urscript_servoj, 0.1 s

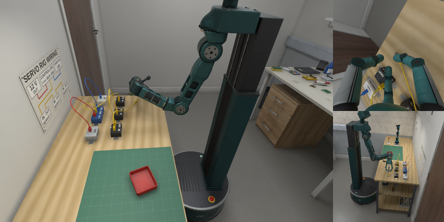R joints 4 12 106 -76 -84 -119, 459 -225 92, 9 -64 -77, -10 76 -64, 27, tips 0 -22 152, 19 11 153, -19 11 152. Torso joints 587. Base. Camera 324 857 701, -6 -82 -57, -100 3 6
servoj([0.0695, 0.2053, 1.8418, -1.3201, -1.4728, -2.0773])
rq_move(208)
set_thumb([0.000, -0.022, 0.152])
set_index([0.019, 0.011, 0.153])
set_middle([-0.019, 0.011, 0.152])
set_torso([0.587])
set_base([0.000, 0.000, 0.0000])

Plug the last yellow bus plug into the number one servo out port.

servoj([0.0697, 0.2084, 1.8534, -1.3188, -1.4753, -2.0903])
set_middle([-0.019, 0.010, 0.152])
set_torso([0.562])
set_base([0.000, 0.000, 0.0003])
